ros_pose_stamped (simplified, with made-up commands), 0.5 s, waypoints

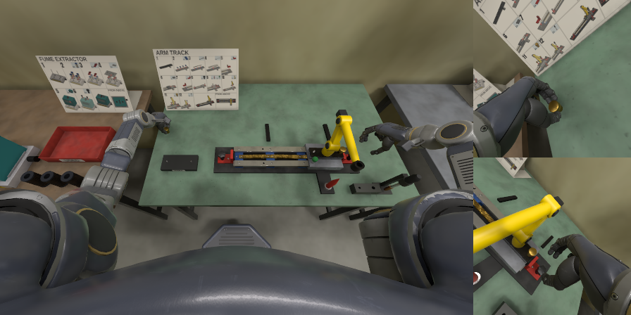R 441 -510 193, 0 0 -100, 97 26 0, 43, tips 15 18 124, 24 76 125, 6 75 125, -10 41 66, -21 39 60. L 645 372 32, 0 0 -100, -100 0 0, 23, tips 15 -28 125, 24 -66 125, 6 -66 126, -10 -40 66, -21 -39 59. Base. Head 0 62. Camera 98 -1 745, 47 0 -88, 0 -100 0
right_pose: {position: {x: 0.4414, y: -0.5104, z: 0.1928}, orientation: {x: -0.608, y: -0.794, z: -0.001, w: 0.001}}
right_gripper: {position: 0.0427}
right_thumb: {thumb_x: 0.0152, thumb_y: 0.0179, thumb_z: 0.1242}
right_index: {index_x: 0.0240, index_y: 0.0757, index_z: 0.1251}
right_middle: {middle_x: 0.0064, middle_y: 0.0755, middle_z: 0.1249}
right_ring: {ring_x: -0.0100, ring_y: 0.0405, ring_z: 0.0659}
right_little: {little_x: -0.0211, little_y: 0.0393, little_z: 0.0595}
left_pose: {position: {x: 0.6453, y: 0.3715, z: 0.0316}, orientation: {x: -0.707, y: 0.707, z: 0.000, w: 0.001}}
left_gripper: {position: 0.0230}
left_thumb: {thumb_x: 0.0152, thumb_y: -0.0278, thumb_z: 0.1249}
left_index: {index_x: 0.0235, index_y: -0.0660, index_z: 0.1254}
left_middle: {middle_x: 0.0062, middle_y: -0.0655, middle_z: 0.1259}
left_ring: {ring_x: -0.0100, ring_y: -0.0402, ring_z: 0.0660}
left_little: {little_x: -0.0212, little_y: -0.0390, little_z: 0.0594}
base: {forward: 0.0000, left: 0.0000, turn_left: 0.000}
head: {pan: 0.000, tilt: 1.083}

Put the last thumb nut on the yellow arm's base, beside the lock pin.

right_pose: {position: {x: 0.4415, y: -0.5104, z: 0.1928}, orientation: {x: -0.608, y: -0.794, z: -0.001, w: 0.001}}
right_thumb: {thumb_x: 0.0153, thumb_y: 0.0176, thumb_z: 0.1242}
right_index: {index_x: 0.0240, index_y: 0.0752, index_z: 0.1251}
right_middle: {middle_x: 0.0064, middle_y: 0.0755, middle_z: 0.1248}
right_ring: {ring_x: -0.0101, ring_y: 0.0406, ring_z: 0.0661}
right_little: {little_x: -0.0214, little_y: 0.0394, little_z: 0.0589}
left_pose: {position: {x: 0.6455, y: 0.3715, z: 0.0314}, orientation: {x: -0.707, y: 0.707, z: 0.000, w: 0.001}}
left_gripper: {position: 0.0046}
left_thumb: {thumb_x: 0.0177, thumb_y: -0.0533, thumb_z: 0.1160}
left_index: {index_x: 0.0222, index_y: -0.0548, index_z: 0.1220}
left_middle: {middle_x: 0.0058, middle_y: -0.0525, middle_z: 0.1204}
left_ring: {ring_x: -0.0100, ring_y: -0.0402, ring_z: 0.0635}
left_little: {little_x: -0.0207, little_y: -0.0389, little_z: 0.0563}
base: {forward: -0.0001, left: 0.0000, turn_left: 0.000}
head: {pan: 0.001, tilt: 1.081}
